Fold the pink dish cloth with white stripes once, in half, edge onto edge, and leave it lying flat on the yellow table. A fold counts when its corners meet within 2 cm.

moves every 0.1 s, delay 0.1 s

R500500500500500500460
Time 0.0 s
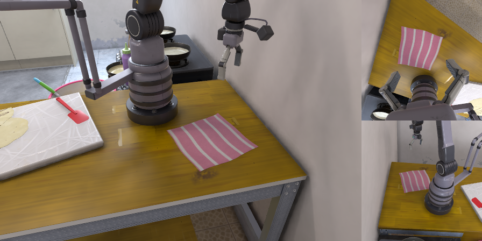C535 R533571400499600500446500416092

R500504507500499500460
R500511518500497500460
R501519529500495500460
R501526539500494499460
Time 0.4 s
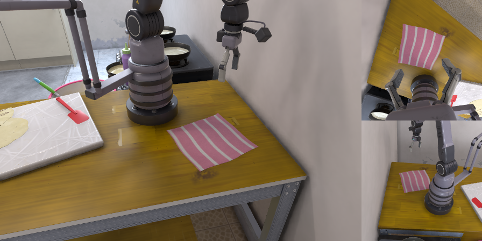C535 R533574405499600500448500414075

R501530544500493499460
R501532546500493500500
R501533546500493500500
R501535546500493500500
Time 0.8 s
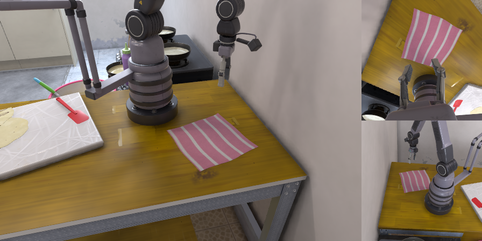C535 R534587423500600500457500410039

R502536545501493500500
R502537544501493501500
R501539540501493502500
R501541536501494502500
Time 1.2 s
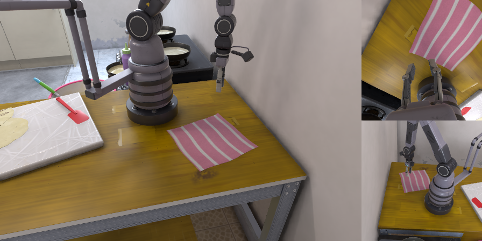C535 R534602442499600500467500406031

R501539527500496501500
R501534517500497499500
R500523509500498498500
R500510503
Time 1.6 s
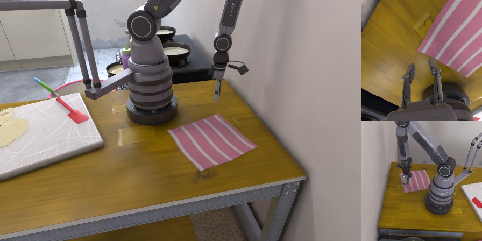C535 R534618452498600500472499404031

hold
hold
R500502500
R502511501500500499500
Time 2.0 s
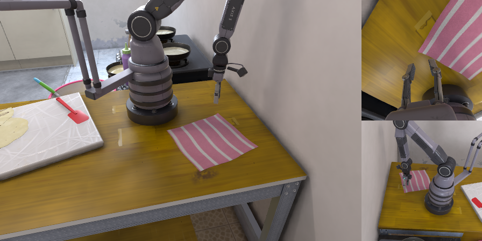C535 R534619453499600500473500404031

R503521501
R503528501
R503529501
R502525500
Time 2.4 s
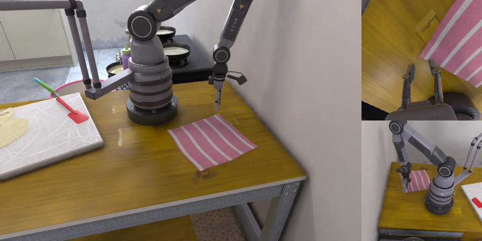C535 R535628453500600500473500404031

R500518500
R500509500
hold
hold
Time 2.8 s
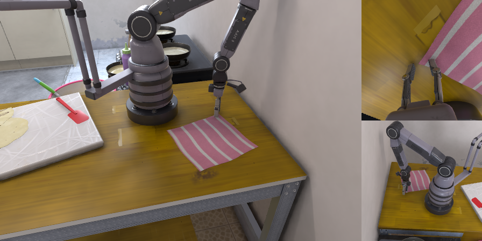C535 R536635453500600500473500404031

R500500500
R500500500500500500492
R499501498
R499501496500500500485
R499500495
R499500496500500500490
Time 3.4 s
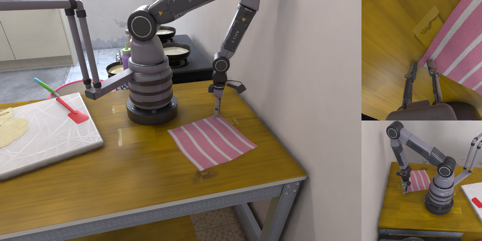C535 R535635452500600500473500404016

R499501496
R498501495500500500494
R499500495
R499500496
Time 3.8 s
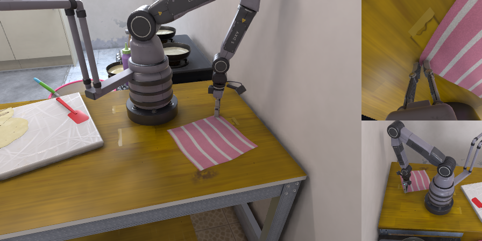C535 R535635450500600500473500404005

R499500498500500500495
hold
hold
hold
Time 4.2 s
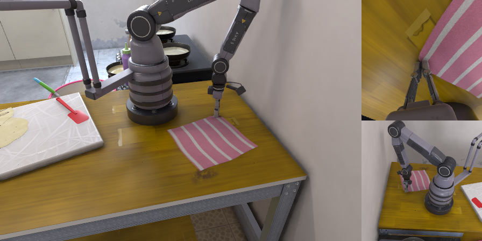C535 R535635449500600500473500404002

hold
hold
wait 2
R500496496
R499491493
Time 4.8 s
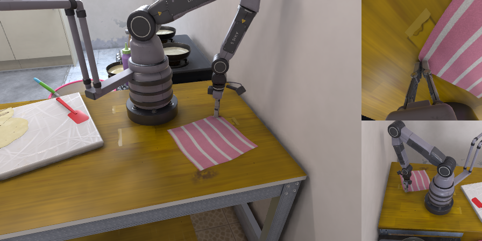C535 R535635449500600500473500404002

R499487491
R499485490
R499484488
R498484487
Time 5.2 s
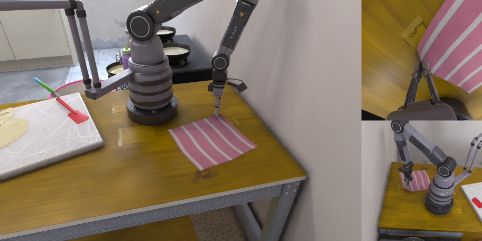C535 R534628445500600500473500404002

R498485487
R499486487
R499487486499497500500
R499487484499493500500
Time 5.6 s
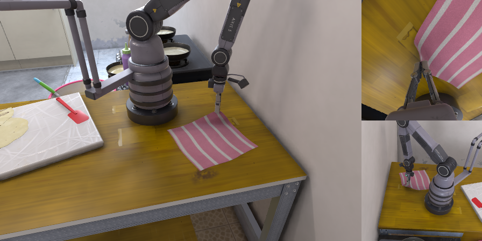C535 R534622439500600500474500403002

R499488483500490500500
R500490483500487500500
R500492483500485500500
R500493482500484500500
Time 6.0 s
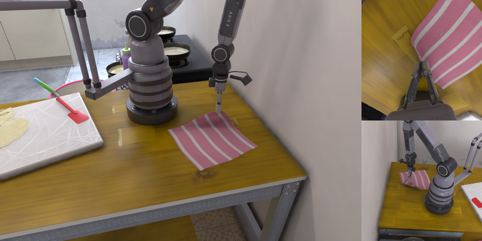C535 R533618433500600500489500401002

R501495481499484500500
R502496481499483500500
R502498481500482500500
R504499480500481500500
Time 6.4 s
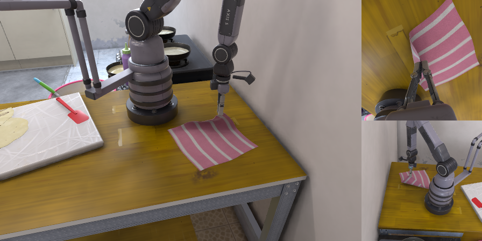C535 R534616424500600500517500401002

R505500481500481500500
R508501482500481500500
R510501483500482500500
R512500485500482500500
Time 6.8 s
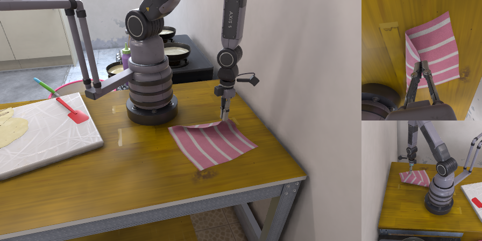C535 R536617417500600500540500408002

R515501487500482500500
R516502488500482500500
R516503490500482500500
R517504491500483500500
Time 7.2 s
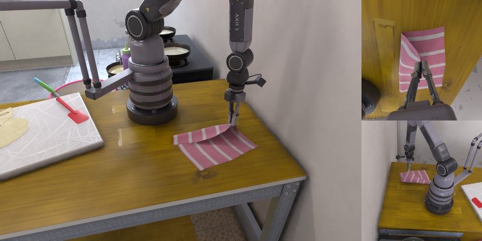C535 R542617411500600500562500422002

R518506493500485500500
R518507495500486500500
R516507496500487500500
R514506496500489500500
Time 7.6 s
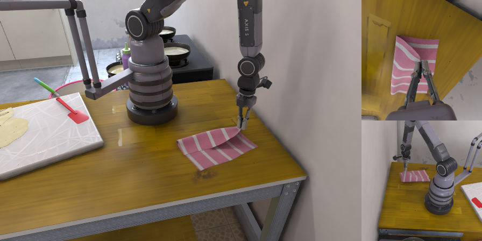C535 R551620408500600500579500439002

R508504498500493500500
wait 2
R500500500
hold
R501501500500499500500
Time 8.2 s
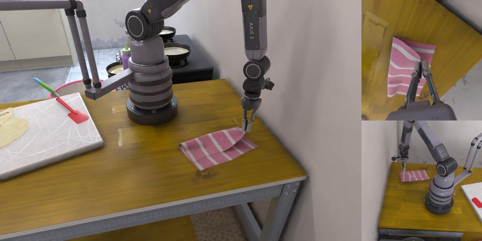C535 R553621408500600500583500444002

R506505499500495500500
R511510497500490500500
R513514496500486500500
R512516497500484500500
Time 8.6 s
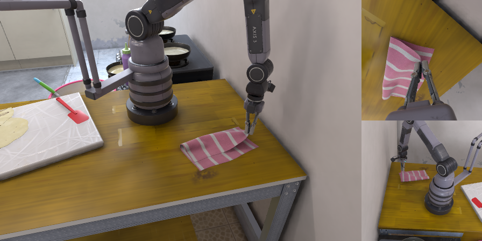C535 R556624407500600500588500452002

R510517498500484500500
R508516498500487499500
R505510499500492499500
hold
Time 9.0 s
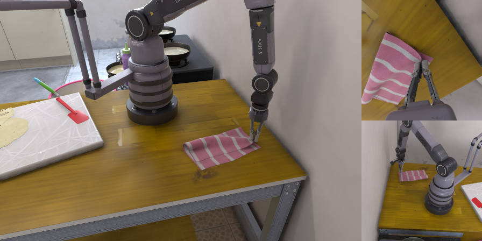C535 R560631406500600500596500471002

hold
R499500500
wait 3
R500500500500500500531
hold
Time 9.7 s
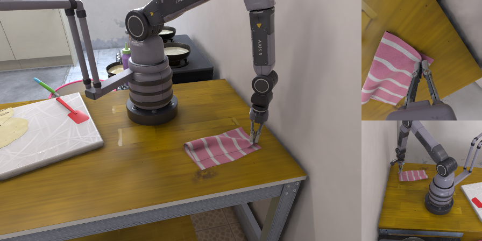C535 R560631406500600500596500473002

hold
hold
hold
hold
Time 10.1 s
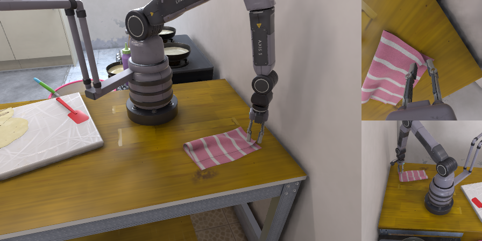C535 R560631406500600500596500473026

hold
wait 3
R500495500
R499490499
R498486499500503500500
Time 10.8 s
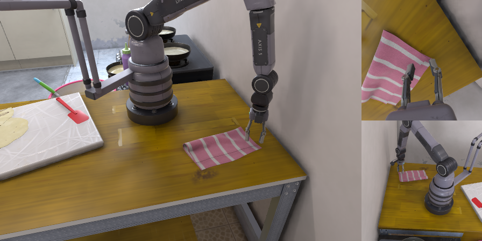C535 R560630406500600500596500473033

R496483498500507500500
R492482497500510500500
R488481496500512500500
R484482495500513501500
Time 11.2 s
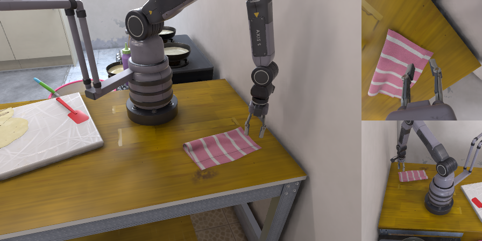C535 R558624405500600500593500464033

R481484493500515501500
R479488492500516500500
R478490491500517500500
R477492491500517500500
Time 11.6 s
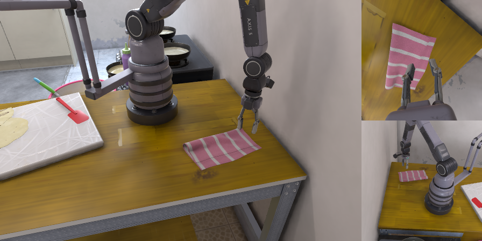C535 R550617403500600500584500445033

R476494491500518500494
R475496491500518500500
R475497490500518500500
R476498490500519500500
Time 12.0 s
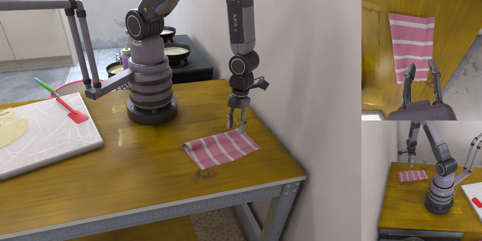C535 R540614399500600500567500426027

R476498491500519500500
R475499491500518500500
R475500490500518500500
R476502490500518501500
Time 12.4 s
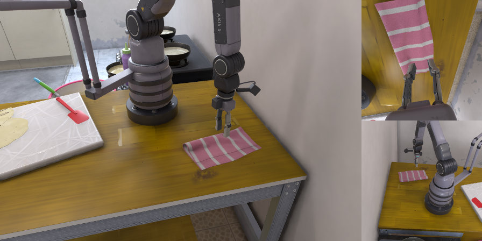C535 R530613395500600500544500410027

R476503491500517501500
R476503491500517500500
R477504491500516500500
R480505493500515500500
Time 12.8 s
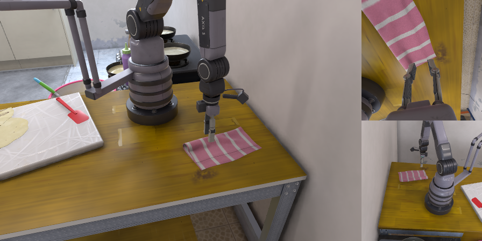C535 R518614391500600500517500401027

R483505494500514500500
R487506495500512500500
R491507496500510500500
R496505498500507500500
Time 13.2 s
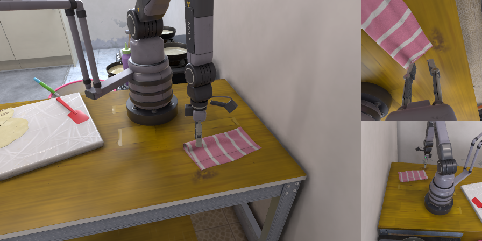C535 R512617388500600500500500400027

hold
hold
R500512500
R500524501
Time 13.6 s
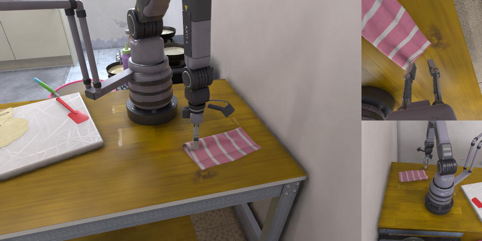C535 R511618388500600500493500400027

R500531501
R501532501
R500527501
R500519500
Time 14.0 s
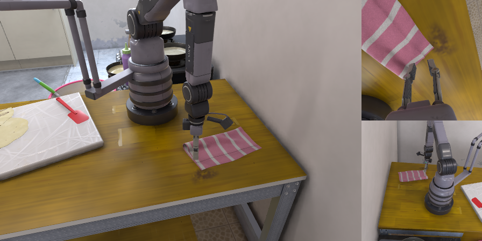C535 R511631388500600500494500400027

R500510500
hold
hold
hold
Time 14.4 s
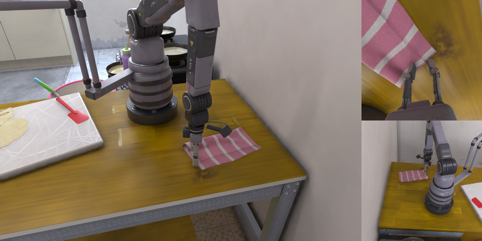C535 R511635388500600500494500400027

R500500502500500500494
R500500503500500500487
R500500504
R500500504500500500490
R500500504500500500494
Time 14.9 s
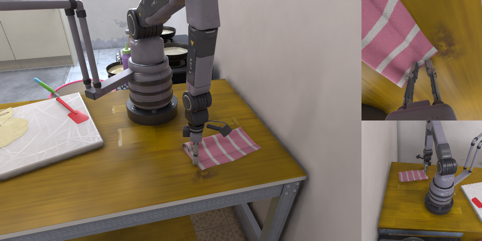C535 R511635390500600500494500400013

R501500504500500500495
R501500504
R500500504
hold
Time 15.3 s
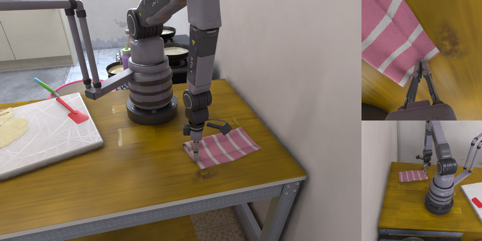C535 R512635391500600500494500400001

hold
hold
R500493500
R500486500
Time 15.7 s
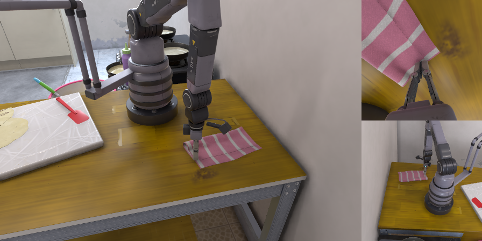C535 R512634392500600500494500400001

R500483499
R500485498
R500490498
hold
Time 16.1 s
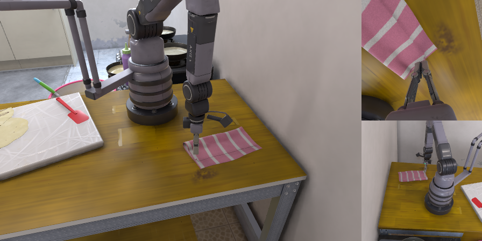C535 R512628391500600500494500400001

hold
hold
R500500500500500500526
hold
hold
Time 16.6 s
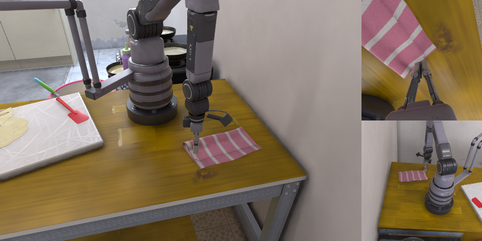C535 R512628391500600500494500400002

hold
hold
hold
R500503499500503500500
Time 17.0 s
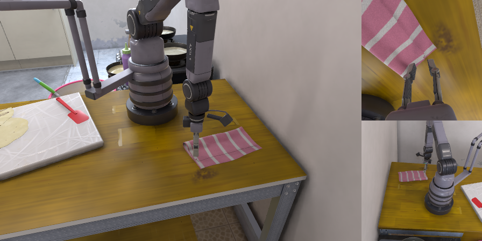C535 R512627391500600500494500400027

R500509498500508500500
R500513498500512500500
R500514498500514500500
R500513499500511500500
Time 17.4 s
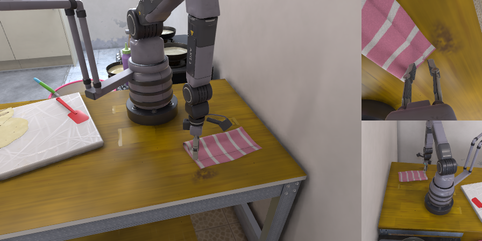C535 R512631391500600500481500402027

R500510500500506500500
R500506500
R500503500
hold
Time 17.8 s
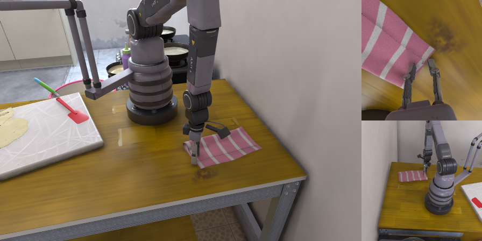C535 R512635390500600500473500404027

hold
R500500501500500500493
R501500503500500500487
R501500504
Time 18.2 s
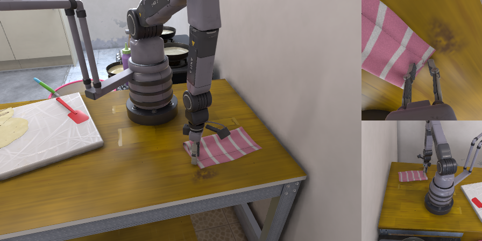C535 R512635391500600500473500404021

R501501504500500500487
R501501504
R501501504500500500495
R501501504
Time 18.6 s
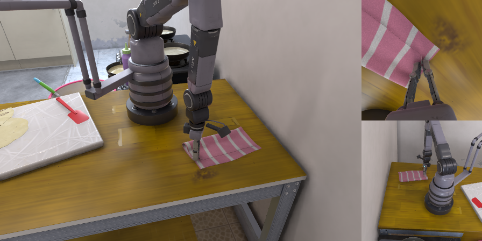C535 R512635392500600500473500404005

R501500504
R501500503
hold
hold
